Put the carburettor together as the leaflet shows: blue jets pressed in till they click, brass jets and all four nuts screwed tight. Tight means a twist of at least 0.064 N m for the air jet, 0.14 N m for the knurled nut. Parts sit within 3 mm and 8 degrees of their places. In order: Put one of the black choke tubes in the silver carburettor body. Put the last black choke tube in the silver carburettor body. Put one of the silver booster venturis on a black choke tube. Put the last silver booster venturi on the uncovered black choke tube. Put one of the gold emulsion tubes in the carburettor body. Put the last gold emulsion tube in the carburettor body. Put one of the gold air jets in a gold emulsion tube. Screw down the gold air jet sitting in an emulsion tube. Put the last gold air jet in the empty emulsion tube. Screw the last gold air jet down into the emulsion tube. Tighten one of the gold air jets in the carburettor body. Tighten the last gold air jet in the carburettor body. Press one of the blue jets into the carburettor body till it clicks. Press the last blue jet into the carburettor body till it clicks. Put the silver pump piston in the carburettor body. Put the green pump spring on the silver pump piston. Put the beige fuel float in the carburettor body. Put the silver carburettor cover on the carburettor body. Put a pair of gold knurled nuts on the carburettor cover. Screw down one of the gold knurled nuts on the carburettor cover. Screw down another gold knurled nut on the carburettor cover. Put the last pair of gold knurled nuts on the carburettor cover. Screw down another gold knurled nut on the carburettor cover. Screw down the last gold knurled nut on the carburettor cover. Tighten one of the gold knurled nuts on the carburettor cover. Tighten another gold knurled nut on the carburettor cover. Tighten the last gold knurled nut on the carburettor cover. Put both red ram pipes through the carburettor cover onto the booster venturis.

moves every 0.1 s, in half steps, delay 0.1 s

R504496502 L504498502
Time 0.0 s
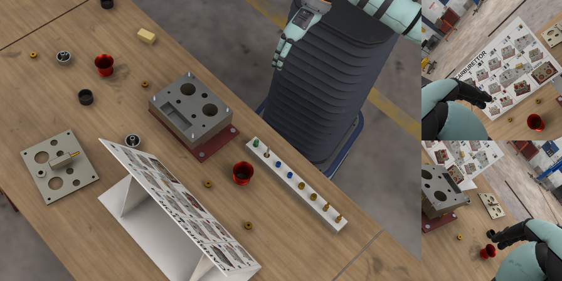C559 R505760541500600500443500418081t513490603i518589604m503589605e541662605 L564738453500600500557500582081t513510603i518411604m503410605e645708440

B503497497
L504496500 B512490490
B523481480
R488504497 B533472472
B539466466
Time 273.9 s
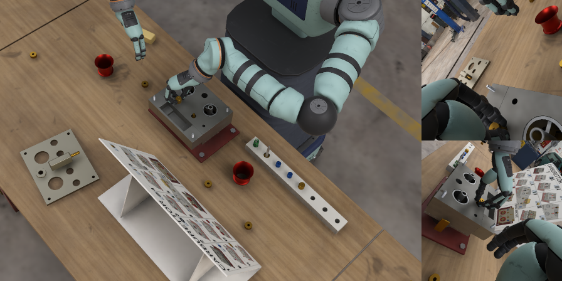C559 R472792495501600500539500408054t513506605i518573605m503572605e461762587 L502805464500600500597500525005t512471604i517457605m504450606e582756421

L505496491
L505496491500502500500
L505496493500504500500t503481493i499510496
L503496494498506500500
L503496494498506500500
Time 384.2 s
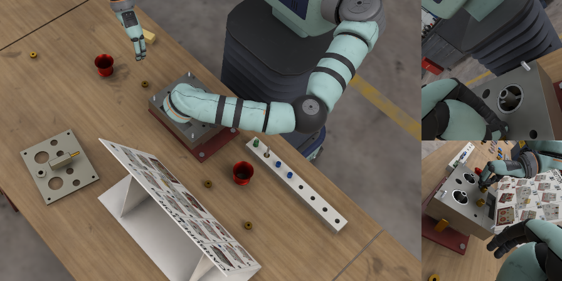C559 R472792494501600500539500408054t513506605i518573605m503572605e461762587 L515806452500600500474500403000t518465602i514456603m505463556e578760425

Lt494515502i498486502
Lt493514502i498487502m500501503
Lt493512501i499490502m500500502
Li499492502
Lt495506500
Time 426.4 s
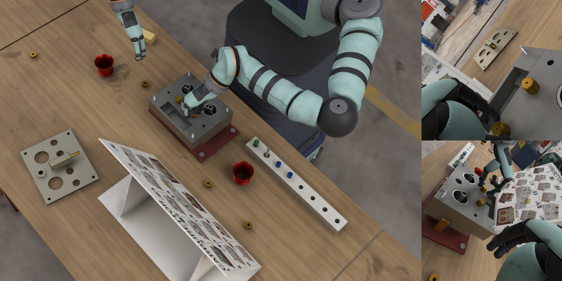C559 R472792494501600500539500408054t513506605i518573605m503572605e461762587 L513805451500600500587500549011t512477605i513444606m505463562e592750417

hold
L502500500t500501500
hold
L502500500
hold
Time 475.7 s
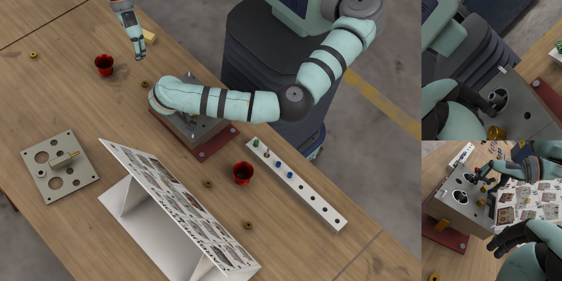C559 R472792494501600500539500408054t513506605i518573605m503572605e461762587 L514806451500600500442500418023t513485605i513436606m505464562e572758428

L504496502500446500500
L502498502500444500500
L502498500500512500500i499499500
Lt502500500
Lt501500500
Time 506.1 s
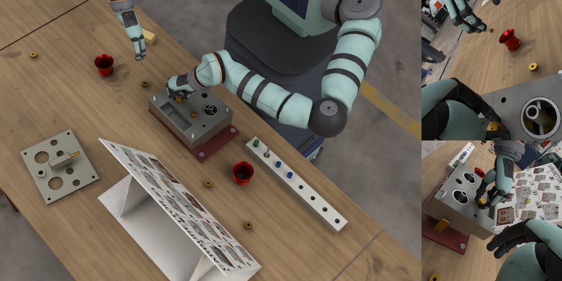C559 R472792494501600500539500408054t513506605i518573605m503572605e461762587 L503806463500600500598500482002t515470603i514449604m506462553e588755419

L502500500500510500500
L502500502500510500500t495491497i501509497
L502500500500510500500
L502500500498512500500
L502502498498512500500
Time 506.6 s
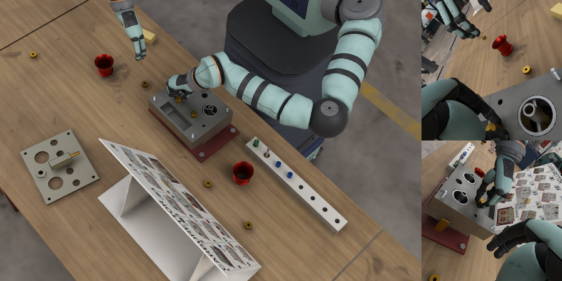C559 R472792494501600500539500408054t513506605i518573605m503572605e461762587 L503806464500600500596500472000t513470603i514451604m506462553e588755419

L502500498500510500500
L504500500500510500500t498492498
L504500500500514500500
L502502500500522500500
L502500500500528502500i501507498
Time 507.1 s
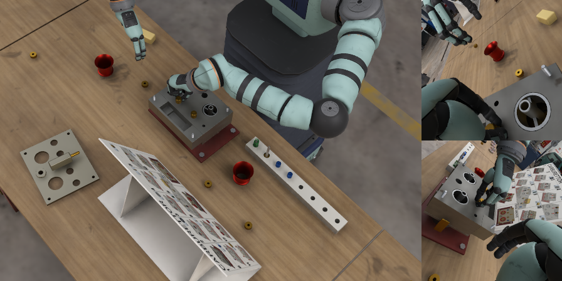C559 R472792494501600500539500408054t513506605i518573605m503572605e461762586 L504806464500600500592500460000t513468603i514452603m506462553e588755419

L502500500500524502500
L500500498500512500500t498493497
L500500498t501492498
Li500504499
hold
L500500498500514500500t500492497
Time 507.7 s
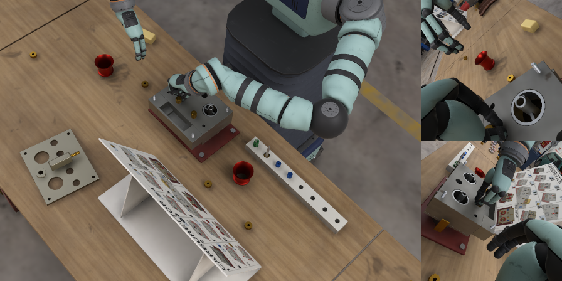C559 R472792494501600500539500408054t513506605i518573605m503572605e461762586 L504806464500600500587500450000t513466603i514456603m506462553e588755419

L502502500500540500500t500492497i500505498
L504500500500556500500t500492497i501505498
L504500500500560502500
L504500502500562502500
L506500501500562500500
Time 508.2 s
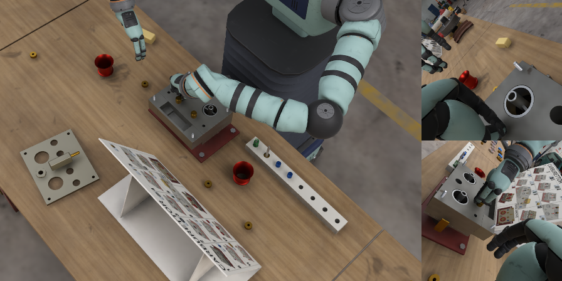C559 R472792494501600500539500408054t513506605i518573605m503572605e461762587 L505806464500600500558500419000t515462602i515457603m506462553e584759421

L506500499500562500500
L506500499500562500500
L506500499500562500500t498506503i498494503m499501510
L506500499498562500500t498503503i499497503
L504500498498562500500t498502502i499498502
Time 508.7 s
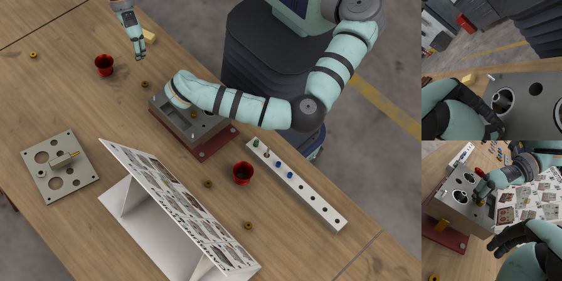C559 R472792494501600500539500408054t513506605i518573605m503572605e461762587 L506806464500600501504501400000t514463603i514456604m505464557e574760428

L504502498500562500500t499499501i500501501
L504504498500548500500t498501500i500502500
L504504498498522498500t499496498i501504498m500500499
L504504500498506498500t499491496i502509496m500500497
Lt499488495i502512495
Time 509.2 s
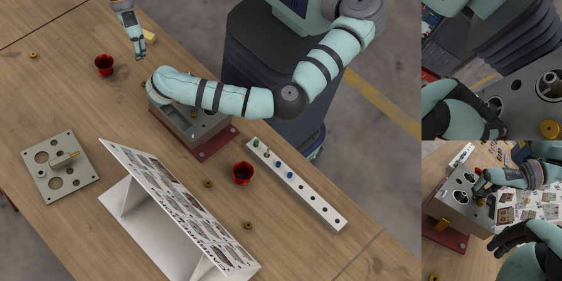C559 R472792494501600500539500408054t513506605i518573605m503572605e461762587 L506805464501600501466501406000t515463604i514456605m505463562e567759433

L502502500m500500497
L502498500500500500500t499492497i501508497m500500499
Lt499502499i500499499m500500501
Lt498513501i499489501m500500503
Lt498517501i499486501
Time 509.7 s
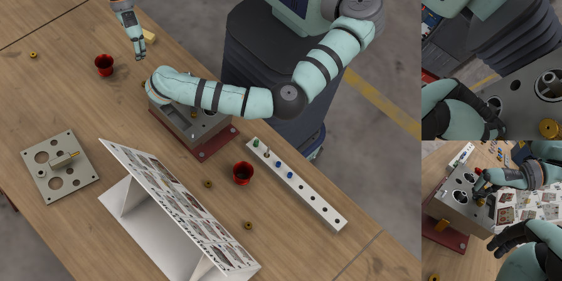C559 R472792494501600500539500408054t513506605i518573605m503572605e461762587 L506806463501600501466501406000t515464603i514455604m505463560e566759433

Lt498517501i499487501
Lt497516501i499489501m500500501
Lt497512500i499496500
Lt498509501i500499500
Li500501500
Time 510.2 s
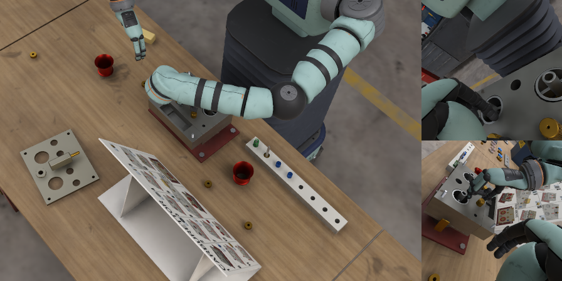C559 R472792494501600500539500408054t513506605i518573605m503572605e461762587 L506805463501600501466501406017t512482604i513441605m505463562e566759433

L504498500t499503501
Lt499501500
hold
Lt500499500
Lt500498500
Lt500497501
Lt501496500
Lt501496500
Lt501495500
Lt501495500
hold
Lt501495499
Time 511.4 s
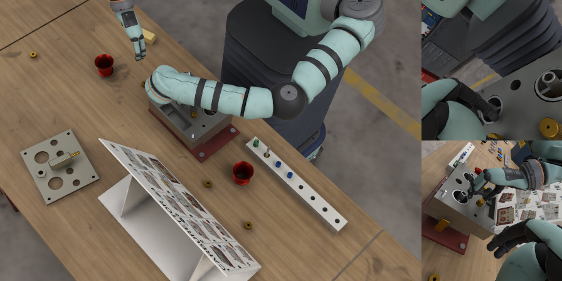C559 R472792494501600500539500408054t513506605i518573605m503572605e461762587 L506805463501600500466501406015t512480605i513442606m505463562e566758433

L504498502
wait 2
L502496502
Lt500499500
hold
Lt499500500
L502496500500486500500
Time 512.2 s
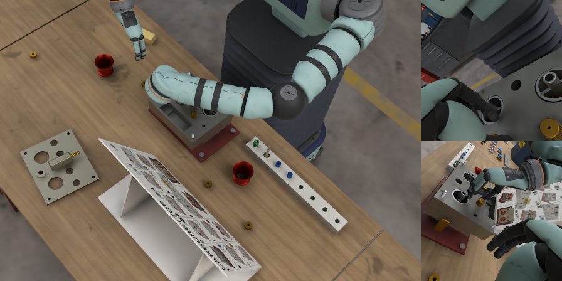C559 R472792494501600500539500408054t513506605i518573605m503572605e461762587 L506805463501600501466501406012t513477605i513442606m505463562e566758433

L502498498500462500500
L502498498500444500500t499500500
L502496496500440502500t500501500
L502496496500440502500
L502498496500438500500
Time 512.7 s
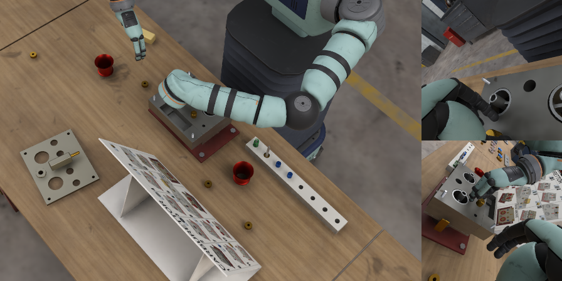C559 R472792494501600500539500408054t513506605i518573605m503572605e461762587 L505805463500600500513500401013t513478604i513442606m505463562e577760426

L502498498500438500500
L502498500502440502500
L502498500502440502500
L502498498500440502500
L502496500500440500500
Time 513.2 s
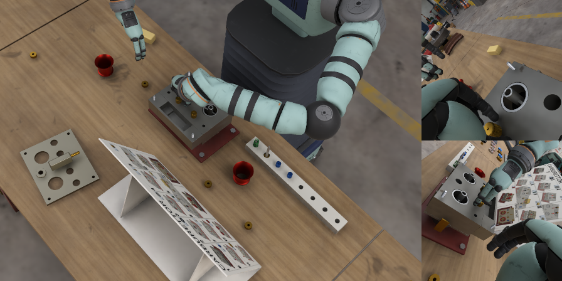C559 R472792494501600500539500408054t513506605i518573605m503572605e461762587 L505805462500600501566501425013t513478605i513442606m505463562e587759420

L502498500500440500500
L500498500500440502500
L500498502500440500500
L502498500500440500500i499501500
L502498500500438500500
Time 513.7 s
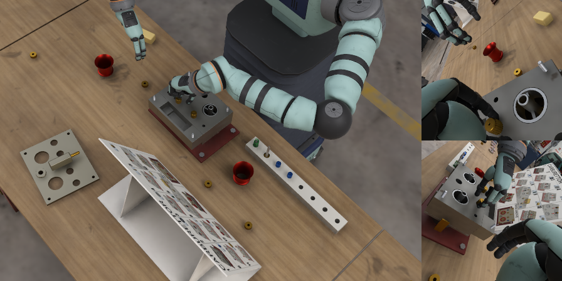C559 R472792494501600500539500408054t513506605i518573605m503572605e461762587 L505805463500600500596501472013t513478605i513442606m505463562e590754418

L502498498500438500500
L502498498500438500500i500503499
L502498498498438500500
L504498500498438500500i500504499
L504498502500440500500i500504499
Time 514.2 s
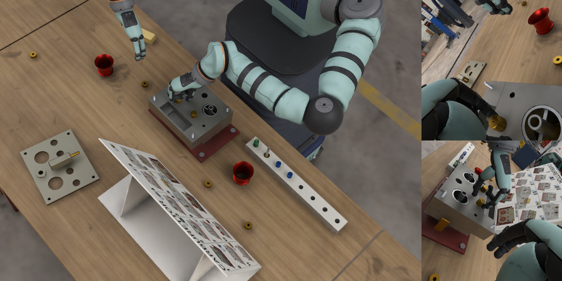C559 R472792494501600500539500408054t513506605i518573605m503572605e461762587 L505805463499600500595501531014t513478604i513441605m505463562e583753421

L504496502500440500500
L504496502500438500500i500504499
L504498504500438500500
L504498504500438498500
L504496504500438498500
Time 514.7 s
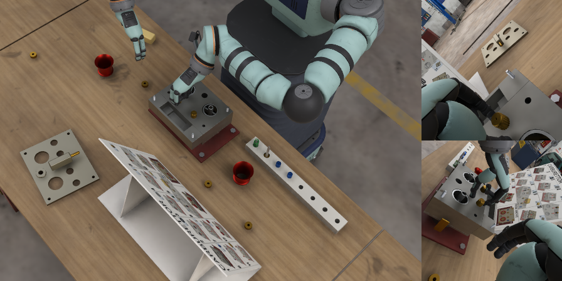C559 R472792494501600500539500408054t513506605i518573605m503572605e461762587 L505805463499600500563501578012t513478604i513443605m505463562e571749428

L504496504498440498500i500502500
L502496502498454498500
L502496502500476498500
Li500500501
L504498500i500499500
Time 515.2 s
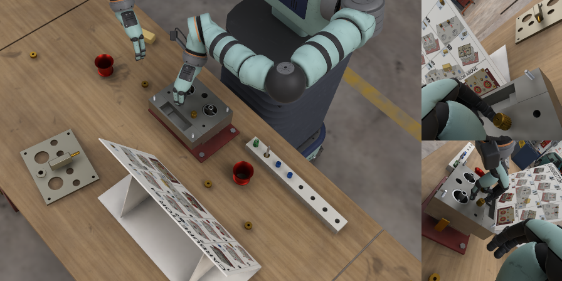C559 R472792494501600500539500408054t513506605i518573605m503572605e461762587 L505805463499600499534501594012t513478604i513444605m505463562e563743434

Li500499500
Li500499500
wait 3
Lt500497500i500503500
Lt500495500i500505500
Li500506500
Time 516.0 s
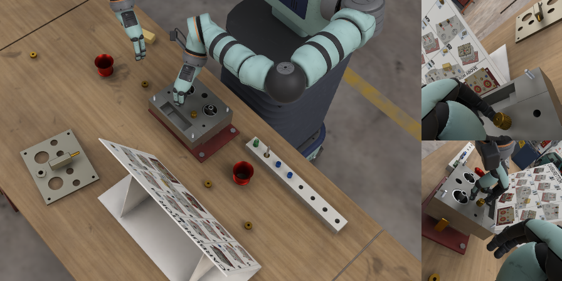C559 R472792494501600500539500408054t513506605i518573605m503572605e461762587 L505805463500600499534501594010t513476605i513445606m505463562e563743434

Lt500495500i500506500
Lt500496500i500501500
Lt500496500i500500499
Lt500496500
Lt500496500
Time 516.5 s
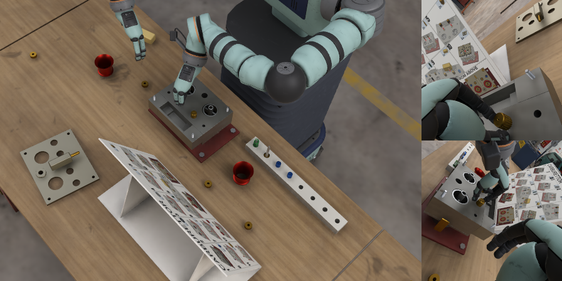C559 R472792494501600500539500408054t513506605i518573605m503572605e461762587 L505805463500600499534501594003t513470605i513446605m505463563e563743434

Lt500495500
Lt500495500
Lt500495500
Lt500497498i501504499
L502500500t501493497i502509498m500500497
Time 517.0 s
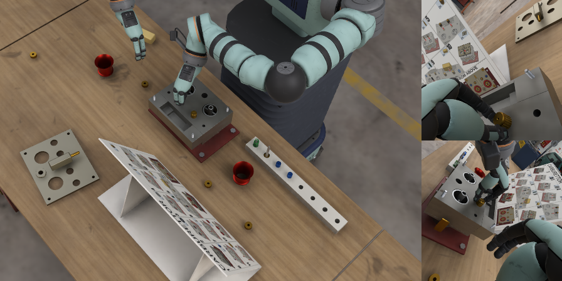C559 R472792494501600500539500408054t513506605i518573605m503572605e461762587 L505805463500600499534501594000t513466605i513446605m505463563e563743434

Lt501489495i502513496
L502500500t501491496i501510497
Lt501490496i501510497m500500497
L502500502
Lm500500497
Li502510497m500500497
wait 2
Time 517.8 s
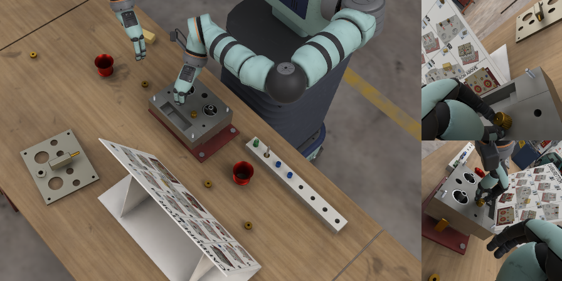C559 R472792494501600500539500408054t513506605i518573605m503572605e461762587 L505806463500600499534501594000t511463603i513449605m505463556e563743434

L502500502m500500498
L502500502
hold
L502500502m500499498
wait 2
L504500502
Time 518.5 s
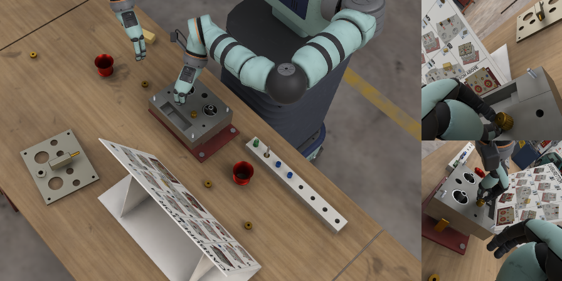C559 R472792494501600500539500408054t513506605i518573605m503572605e461762587 L505806462500600499534501594000t510459601i514451604m505462553e564743434

hold
hold
hold
L502500502
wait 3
L502500500500518500500
L502500500500550500500
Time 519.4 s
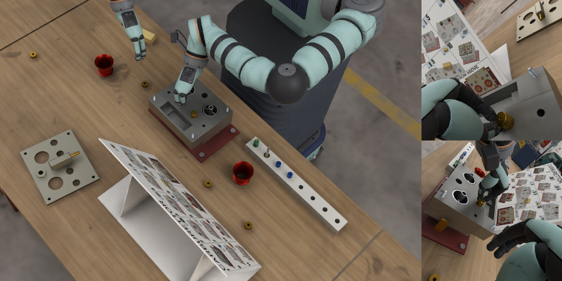C559 R472792494501600500539500408054t513506605i518573605m503572605e461762587 L505806462500600499536501593000t511458601i514452604m505462552e565744432

L500500500502572500500
L500500500502578500500
L498500502500580500500
L496500504500580500500
L495500507500580502500
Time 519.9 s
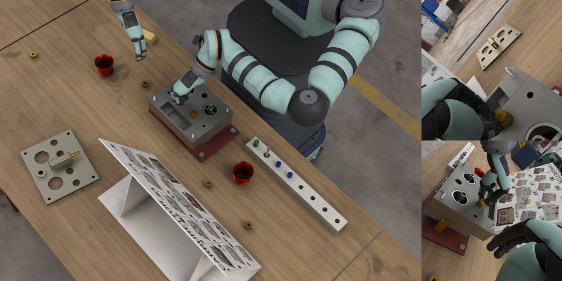C559 R472792494501600500539500408054t513506605i518573605m503572605e461762587 L505806461500600499586500551000t511458601i514453603m505462552e581754422

L495500509502582502500
L493500509502582500500
L501496506498468500500
L503496510
hold
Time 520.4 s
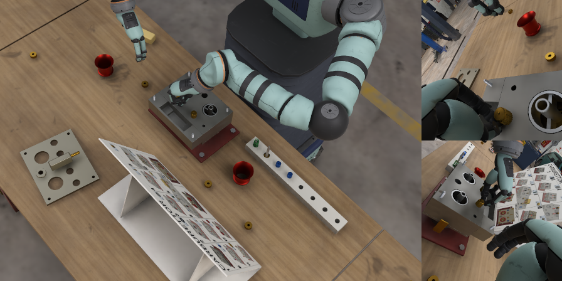C559 R472792494501600500539500408054t513506605i518573605m503572605e461762587 L505806460500600499597500525000t511458601i514454603m505462552e585754420

hold
hold
L502496500500500500500t502498500i500503499m500501501
Lt502507502i500498500m500500502
L500498504t502517503i499491502m500503506
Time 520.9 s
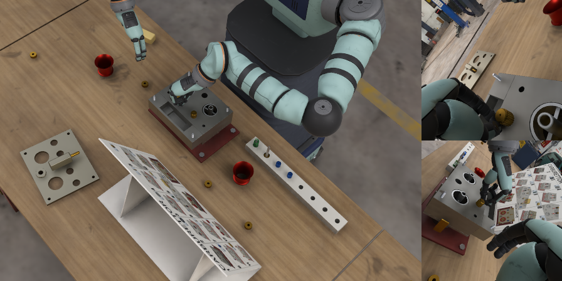C559 R472792494501600500539500408054t513506605i518573605m503572605e461762587 L505806460499600499595501530000t511459602i514454603m505462553e585754420

Lt501520503i499489502m500501509
Li499489502
Lt500511501i499491501
Lt500508500
Li499495500
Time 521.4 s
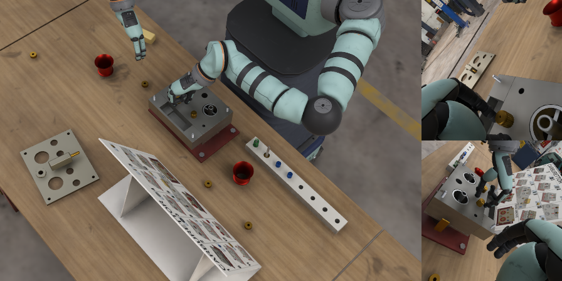C559 R472792494501600500539500408054t513506605i518573605m503572605e461762587 L505805460499600499595501530013t513478605i513442605m505464562e585754420

Lt500504500
Li499497500
Lt500496500i500503500
Lt501490498i502510498m500500498
Lt501485497i502514497m500500497
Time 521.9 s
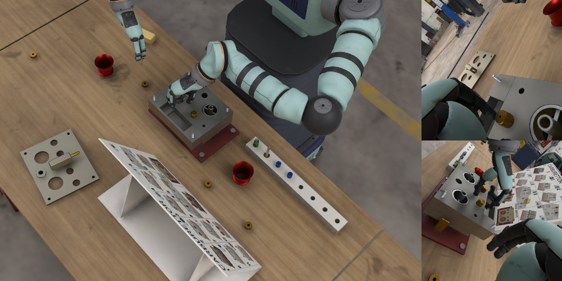C559 R472792494501600500539500408054t513506605i518573605m503572605e461762587 L505805460500600499595501530017t513481604i512440605m505463562e585754420

Lt501491498i502510498
Lt500498500i500505499m500500497
Lt499509502i499492502m500500502
Li498491502m500500502
Lt499508502i498490502m500500502
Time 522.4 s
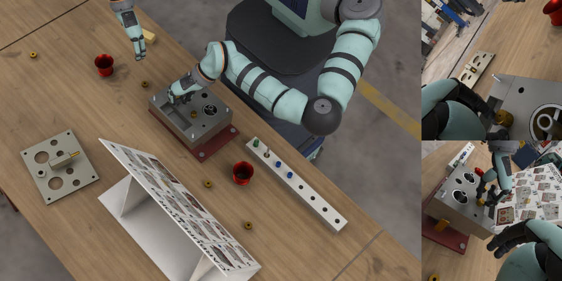C559 R472792494501600500539500408054t513506605i518573605m503572605e461762587 L505806460499600499595501530006t513474603i513447604m505464560e585754420

Lt500505501m500500502
Lt500504501i499494501
hold
L504500500i500497501
L504498500i500501500
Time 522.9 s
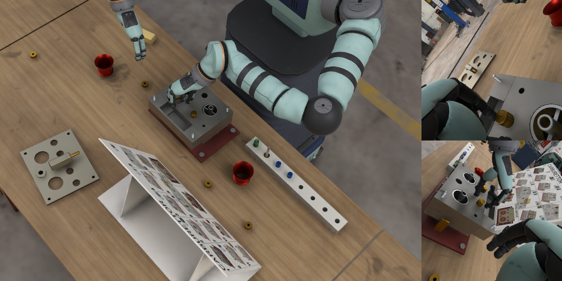C559 R472792494501600500539500408054t513506605i518573605m503572605e461762587 L505805460500600499595501530016t513479605i512438606m505464562e585754420

Li501504499
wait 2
Lt500501500
Li500501500
L502498502500490500500
L500498504500470500500
L499498506500458500500t499500500
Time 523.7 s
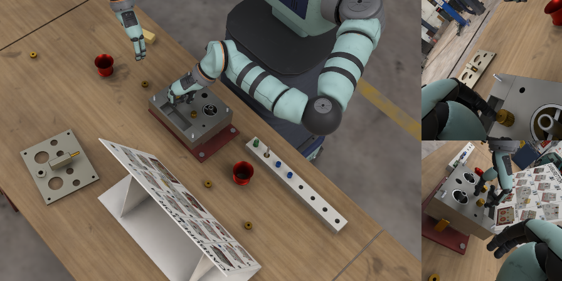C559 R472792494501600500539500408054t513506605i518573605m503572605e461762587 L505805460500600499593500536015t512480605i513442605m505464562e583754421

L497498506498454500500t500499500
L496498504498452500500
L498498502500452500500
L498498502500454500500t502499500
L498498502498454500500
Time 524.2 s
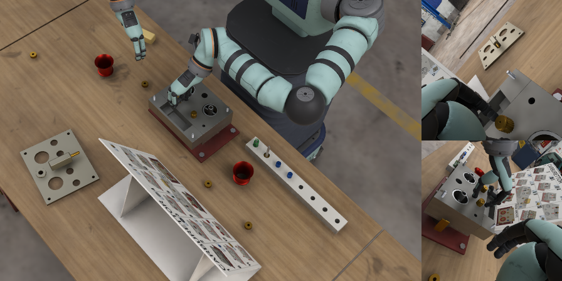C559 R472792494501600500539500408054t513506605i518573605m503572605e461762587 L504805461501600499569500572014t511480605i513442605m505464562e572750427

L500498502498454500500t502499500
L500498502498454500500t502499500
L500498502500454500500
L502498502500454500500
L502498502498464500500
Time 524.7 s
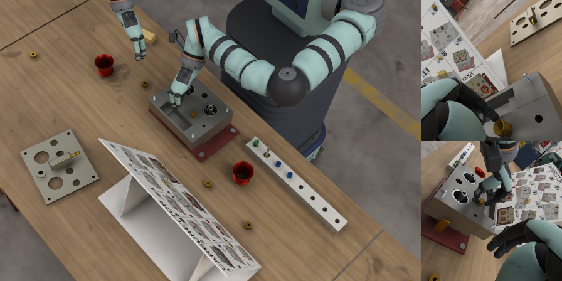C559 R472792494501600500539500408054t513506605i518573605m503572605e461762587 L503805462501600499532500595013t513478604i513442605m505464562e562743435

L502498502498482500500
hold
hold
L504498500t501501500
hold
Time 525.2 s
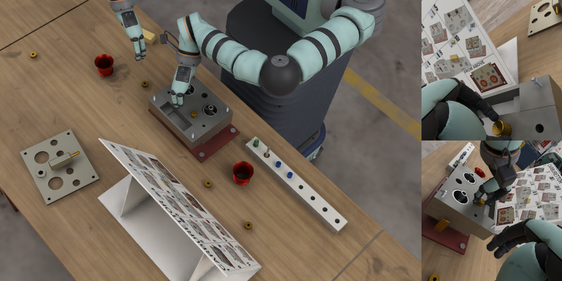C559 R472792494501600500539500408054t513506605i518573605m503572605e461762587 L503805462501600499520501598012t513478604i513442605m505464562e560741437

hold
Lt500502500
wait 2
Lt500496500i500504500
hold
Lt499496500i500504500
L504500500t499501500i500505500
hold
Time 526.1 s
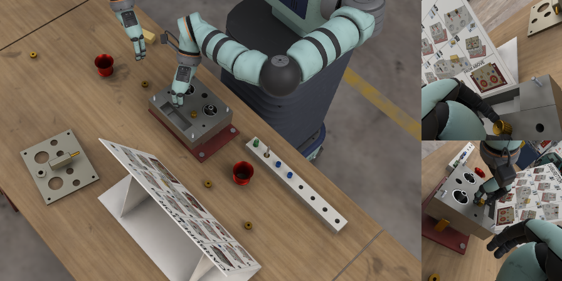C559 R472792494501600500539500408054t513506605i518573605m503572605e461762587 L503805462501600498520501598009t513476604i513446605m505464562e560741437

Li500505500
Li501505500
Li501506500
Li501506500
Li501507499
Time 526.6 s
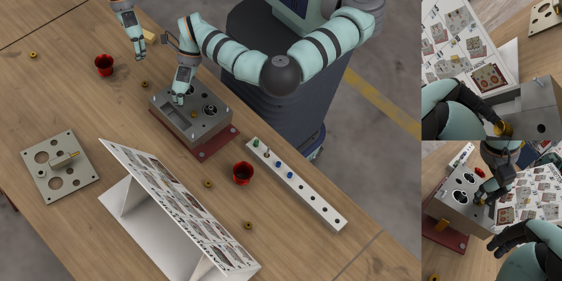C559 R472792494501600500539500408054t513506605i518573605m503572605e461762587 L503805462501600498520502598008t513478604i513451606m505464562e560741437

L502500502t500497500i500505499
Lt500493499i501509497m500500499
Lt501488497i502513495m500500497
Lt501487496i502514494
Lt501487496i502514494m500500497
Lt501487497m500500497
L502500500
Lm500500497
hold
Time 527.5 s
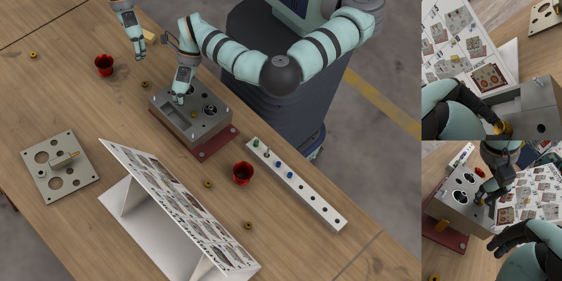C559 R472792494501600500539500408054t513506605i518573605m503572605e461762587 L503805462501600498520501598005t512476604i513454606m505463556e560741437

hold
Lm500500498
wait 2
L504500500500506500500m500499498
L504500500500514500500
L502500502502518500500
L502500502502522500500
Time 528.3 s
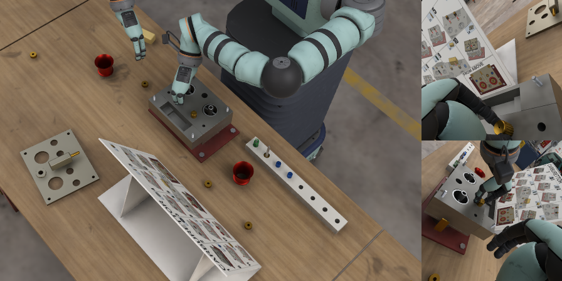C559 R472792494501600500539500408054t513506605i518573605m503572605e461762587 L503805461501600498526501596005t513476605i513454606m505462553e562742435

L502500500500522502500
L502500500500522502500
L504500502500522500500
L504500502500522500500
L502500502500522500500
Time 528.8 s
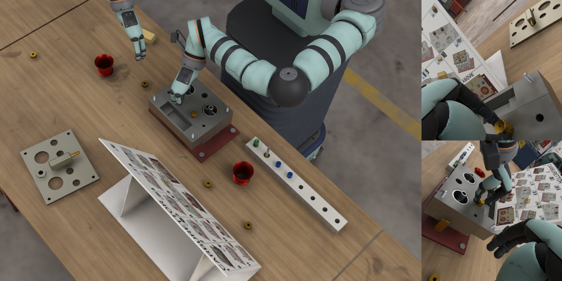C559 R472792494501600500539500408054t513506605i518573605m503572605e461762587 L503805461500600498545501589004t512475604i513454605m505462553e566746431

L502500502500522500500
L502500500500522500500
L502500500500522500500
L502500502500522500500
L502500502500522500500
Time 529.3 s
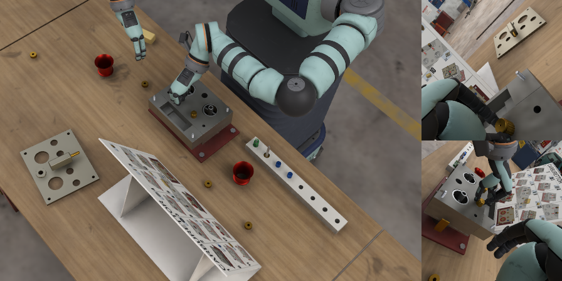C559 R472792494501600500539500408054t513506605i518573605m503572605e461762587 L503805461500600498563501578003t513474604i514455605m505462553e571749428

L502500500502522500500
L504500502502522500500
L502500502500522500500
L502500502500522500500
L502500504500522500500
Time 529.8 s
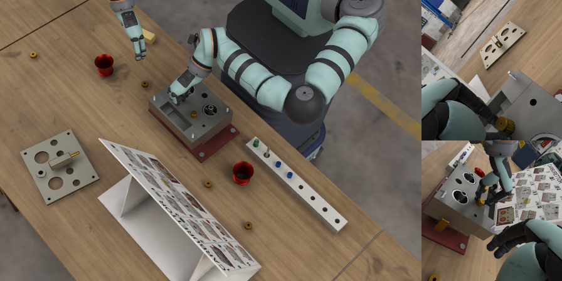C559 R472792494501600500539500408054t513506605i518573605m503572605e461762587 L503805460500600498577501564000t512471604i514456605m505462553e576752425

L502500502500522500500t502494498i502511496
L504500502500522500500t502494498i502512496
L504500502500522500500
L502500504502522500500t502494498i502511496
L502500504502522500500t502494498
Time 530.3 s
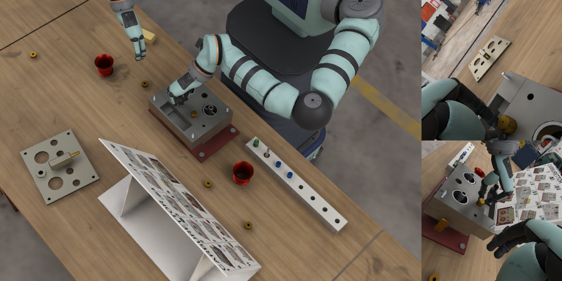C559 R472792494501600500539500408054t513506605i518573605m503572605e461762587 L503806460500600498588501547000t512467602i514459605m505462553e581754422

L502500502500516500500i502511496
L502500504500508500500
hold
L504500504t502492498
hold
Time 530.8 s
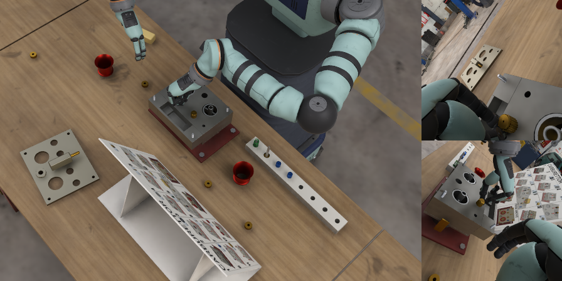C559 R472792494501600500539500408054t513506605i518573605m503572605e461762587 L503806459500600498592501538000t512467602i515460604m505462553e582754421

L502500504500516500500
L502500502500542500500t502492498
L502500500502562500500i502513494
L502502498502568500500i502511495
L500502498500568500500t502491497i502513494
